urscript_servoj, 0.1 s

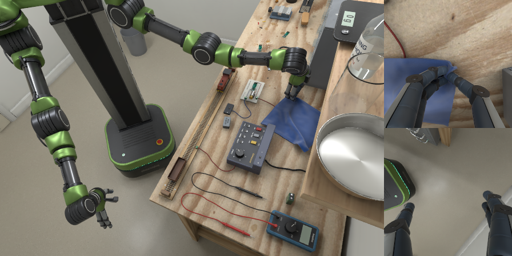R joints -6 62 16 15 -115 22, 686 -133 717, 0 0 -100, 97 -26 0, 126, tips 0 -75 146, 12 74 147, -12 74 147. L joints 46 66 35 -31 -82 -115, 569 782 880, 9 -3 -100, -35 94 -6, 0, tips 0 7 146, 12 -9 146, -12 -6 148. Torso joints 453. Camera 1125 213 1741, -55 10 -83, 33 94 -11
servoj([-0.1001, 1.0777, 0.2830, 0.2573, -2.0130, 0.3921]) # right
rq_move(0) # right
set_thumb([0.000, -0.075, 0.146]) # right
set_index([0.012, 0.074, 0.147]) # right
set_middle([-0.012, 0.074, 0.147]) # right
servoj([0.7964, 1.1542, 0.6173, -0.5435, -1.4303, -2.0025]) # left
rq_move(255) # left
set_thumb([0.000, 0.007, 0.146]) # left
set_index([0.012, -0.009, 0.146]) # left
set_middle([-0.012, -0.006, 0.148]) # left
set_torso([0.453])

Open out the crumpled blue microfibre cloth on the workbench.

servoj([-0.0997, 1.0727, 0.2940, 0.2580, -2.0187, 0.3932]) # right
servoj([0.8122, 1.0623, 0.8280, -0.5723, -1.5864, -1.9785]) # left
set_thumb([0.000, -0.007, 0.139]) # left
set_index([0.012, 0.001, 0.142]) # left
set_middle([-0.012, 0.006, 0.142]) # left
